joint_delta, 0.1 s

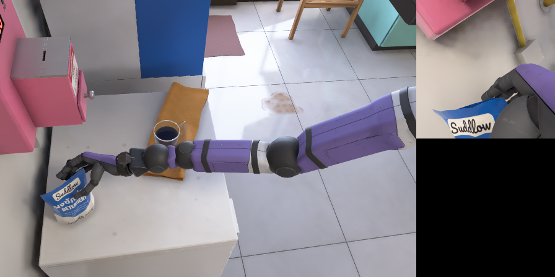R joints 18 33 48 -14 -7 75, 755 -126 158, 76 55 -35, 59 -81 -1, 60, tips 15 10 122, 21 85 123, 4 85 123, -13 86 120, -27 87 105. Torso joints 403. Base. Camera 544 344 1009, -16 -56 -81, -98 15 9

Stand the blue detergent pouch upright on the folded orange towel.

R498503493503503499501t500500500i500500500l500500500 B500500500
